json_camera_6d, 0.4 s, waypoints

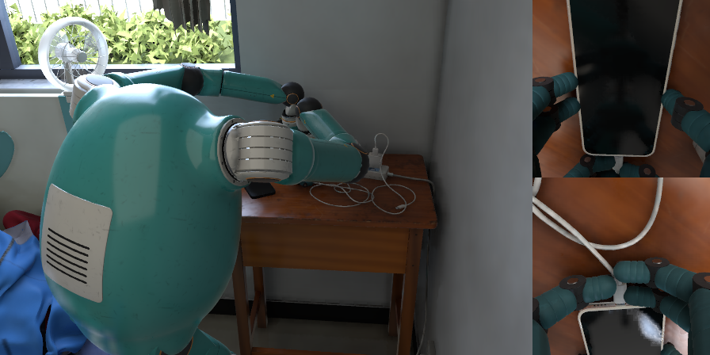R 126 19 1642, 4 87 49, -89 25 -38, 1, tips 0 -12 128, 12 3 129, -12 9 132. L 83 -34 1708, 4 87 50, 89 -26 38, 69, tips 0 43 145, 12 -43 146, -12 -43 146. Base. Camera 1585, -5 -87 -50
{"right": {"position": [0.126, 0.019, 1.642], "rotation": [0.459, 0.419, -0.783, -0.887, 0.255, -0.384], "gripper": 0.001, "thumb": [0.000, -0.012, 0.128], "index": [0.012, 0.003, 0.129], "middle": [-0.012, 0.009, 0.132]}, "left": {"position": [0.083, -0.034, 1.708], "rotation": [-0.462, -0.426, 0.778, 0.886, -0.263, 0.382], "gripper": 0.069, "thumb": [0.000, 0.043, 0.145], "index": [0.012, -0.043, 0.146], "middle": [-0.012, -0.043, 0.146]}, "base": [0.000, 0.000, 0.000]}

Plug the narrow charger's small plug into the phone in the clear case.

{"right": {"position": [0.125, 0.018, 1.649], "rotation": [0.539, 0.399, -0.742, -0.842, 0.291, -0.455], "gripper": 0.000, "thumb": [0.000, 0.003, 0.118], "index": [0.012, -0.007, 0.122], "middle": [-0.012, -0.007, 0.122]}, "left": {"position": [0.086, -0.028, 1.704], "rotation": [-0.450, -0.423, 0.787, 0.892, -0.262, 0.369], "gripper": 0.054, "thumb": [0.000, 0.012, 0.138], "index": [0.012, -0.018, 0.142], "middle": [-0.012, -0.015, 0.142]}, "base": [0.000, 0.000, 0.000]}
